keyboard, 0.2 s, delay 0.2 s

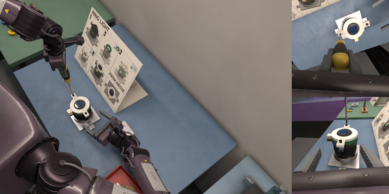R -182 948 478, -74 21 63, 65 0 76, 84. L -285 779 600, 0 100 0, 18 0 -98, 28. Base. Camera 1937, 3 85 53, 100 -4 0

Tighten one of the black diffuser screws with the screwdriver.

L> a1 f1 q6 x28
